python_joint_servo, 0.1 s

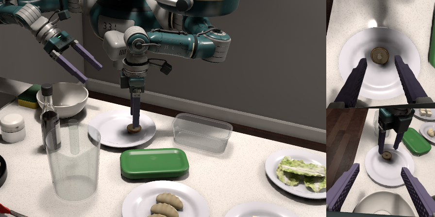R joints 82 45 -74 108 -63 54 -35, 330 13 149, 0 82 -57, 100 0 0, 80. L joints 88 40 -80 98 89 -99 -4, 359 163 55, 0 0 -100, 88 47 0, 53. Torso joints 542. Camera 1274 528 673, -82 -25 -51, -33 94 6
right.servo_j([1.437, 0.792, -1.286, 1.889, -1.105, 0.943, -0.612])
right.gripper.move(0.080)
left.servo_j([1.531, 0.695, -1.392, 1.703, 1.561, -1.731, -0.073])
left.gripper.move(0.053)
torso.move(0.542)

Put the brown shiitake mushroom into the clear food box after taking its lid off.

left.servo_j([1.517, 0.695, -1.398, 1.709, 1.549, -1.719, -0.070])
